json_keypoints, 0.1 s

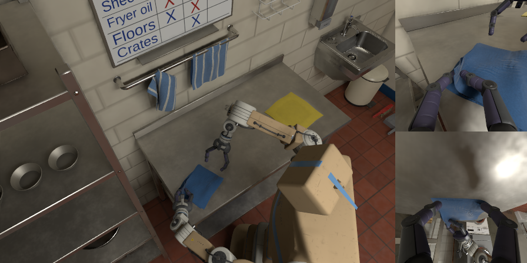R 407 -288 919, 24 53 -82, -92 40 -1, 77, tips 0 -47 146, 0 47 147. L 529 -123 903, 16 -89 -43, -99 -17 0, 0, tips 0 6 146, 0 -9 149. Camera 298 440 2299, 14 -55 -83, -98 -20 -3
{"right": {"points": [379.1, -351.2, 1017.1, 451.8, -307.7, 919.3, 363.0, -268.5, 918.8], "thumb": [0.0, -46.7, 146.2], "index": [0.0, 47.0, 146.6]}, "left": {"points": [510.2, -16.9, 955.3, 519.2, -125.1, 903.3, 538.9, -121.7, 903.4], "thumb": [0.0, 5.6, 146.4], "index": [0.0, -9.1, 148.8]}}

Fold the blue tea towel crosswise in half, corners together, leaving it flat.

{"right": {"points": [379.5, -347.0, 1014.4, 446.3, -300.9, 916.5, 369.5, -267.0, 916.1], "thumb": [0.0, -43.9, 146.2], "index": [0.0, 35.0, 146.6]}, "left": {"thumb": [0.0, -24.1, 127.5], "index": [0.0, 34.9, 116.8]}}
